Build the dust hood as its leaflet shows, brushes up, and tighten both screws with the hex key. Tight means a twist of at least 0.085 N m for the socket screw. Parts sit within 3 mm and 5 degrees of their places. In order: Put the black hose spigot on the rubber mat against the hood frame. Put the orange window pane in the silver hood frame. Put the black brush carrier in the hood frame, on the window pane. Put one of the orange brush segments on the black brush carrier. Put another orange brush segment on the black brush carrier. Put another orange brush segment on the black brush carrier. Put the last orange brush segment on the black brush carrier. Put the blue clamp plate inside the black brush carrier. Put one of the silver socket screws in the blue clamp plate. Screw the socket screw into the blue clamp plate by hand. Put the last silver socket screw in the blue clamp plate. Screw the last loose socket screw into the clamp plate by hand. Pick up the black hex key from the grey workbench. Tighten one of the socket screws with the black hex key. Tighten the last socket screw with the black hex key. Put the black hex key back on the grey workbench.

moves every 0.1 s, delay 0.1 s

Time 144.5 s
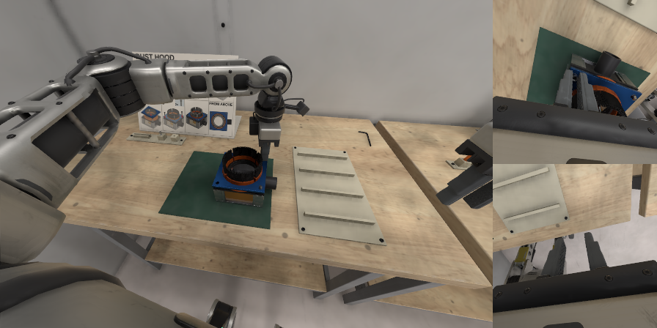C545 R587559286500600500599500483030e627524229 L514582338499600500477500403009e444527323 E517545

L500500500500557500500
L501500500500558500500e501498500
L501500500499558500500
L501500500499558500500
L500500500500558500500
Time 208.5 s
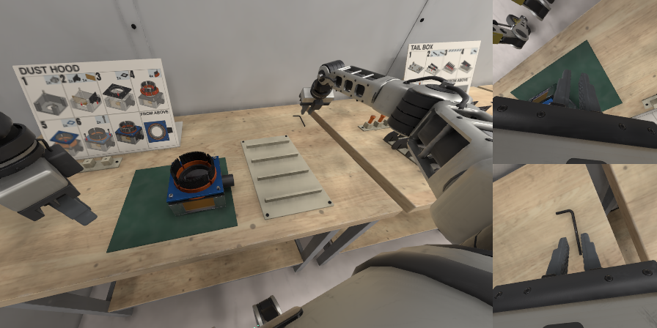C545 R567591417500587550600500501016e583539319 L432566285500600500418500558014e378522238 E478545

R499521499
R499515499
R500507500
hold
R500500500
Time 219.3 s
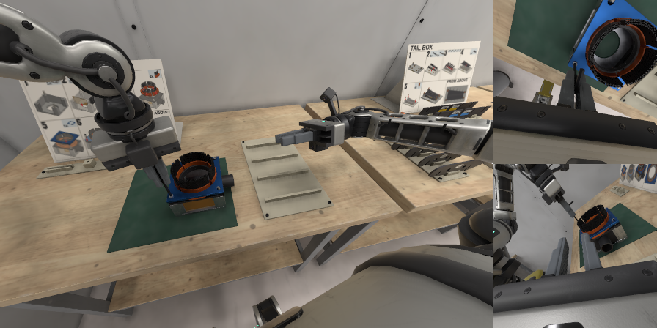C545 R520559328403505474478541588022e616536288 L457569305500600500590500543005e414482257 E478545

L499502499500519500500
L500502499500518500500
L501502499499518500500
L501502499499518500500
L501502500500518500500
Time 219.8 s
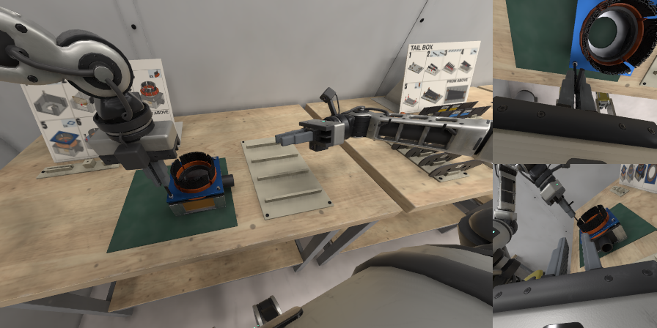C545 R520559328403505474478541588022e616536288 L457569305499600501600501506005e410486257 E478545

L501502500500519500500
L500501501499519499500
L499501500499518499500
L499501499500518499500
L500500500500499500500
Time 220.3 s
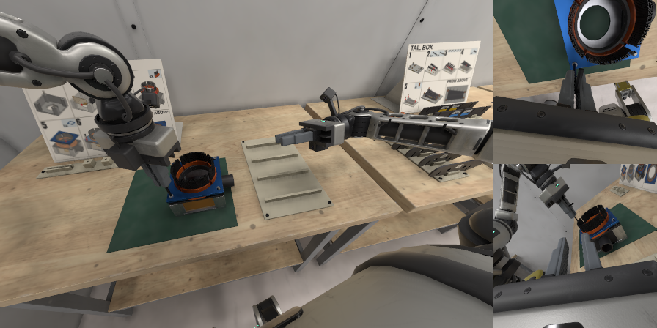C545 R520559328403505474478541588022e616536288 L457569305500600500597500475005e408489258 E478545

hold
hold
hold
hold
L500500500500505500500
L500500500500509500500
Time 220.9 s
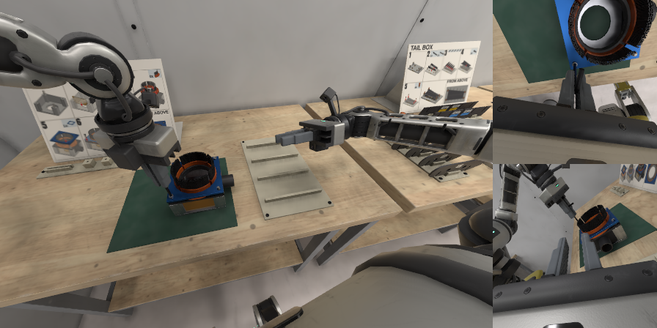C545 R520559328403505474478541588022e616536288 L457569305500600500598500479005e408489258 E478545

L501500500500506500500
L500500500500503500500
hold
hold
L500500500500495500500
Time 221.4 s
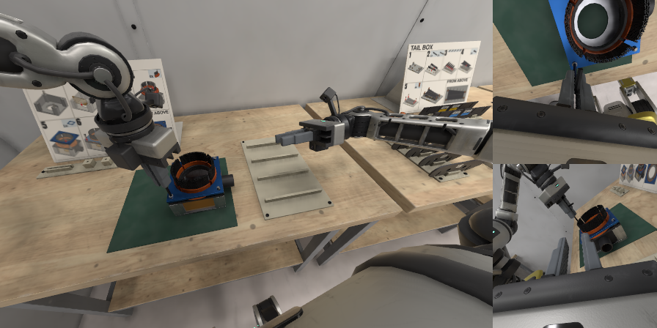C545 R520559328403505474478541588022e616536288 L457569305500600500596500471005e407489259 E478545

L500500500500488500500
L500500500500485500500
L500500500500486500500
L500499500500491500500
L500497500
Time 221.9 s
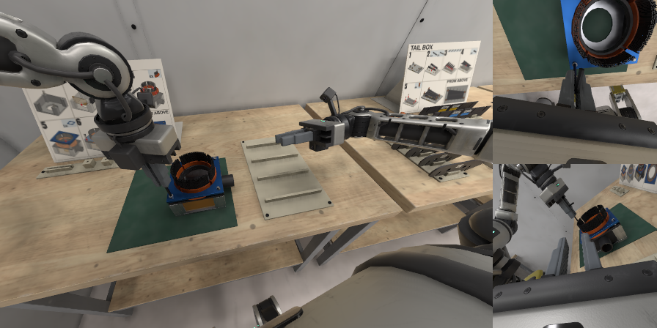C545 R520559328403505474478541588022e616536288 L457569305500600500600500492005e408488258 E478545

L500495500
L500494500
L500496500
hold
hold
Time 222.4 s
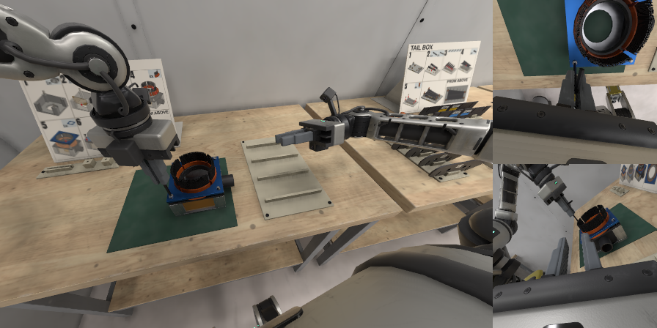C545 R520559328403505474478541588022e616536288 L457567305500600500600500493005e408487257 E478545

L501486500500498500500
L502473502500495500500e506487492
L506472509500484500500
L511480517500472501500
L515489522500465501500
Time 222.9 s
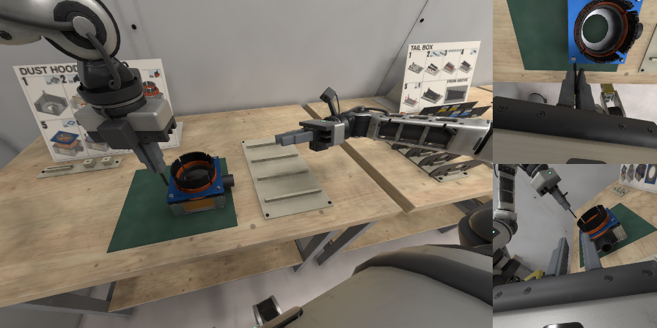C545 R520559328403505474478541588022e616536288 L459557308500600500599500511005e413482257 E478545

L516497524500461500500
L515500524500460500500
L514500524500460500500
L515500524501460500500
L515501524501460500500
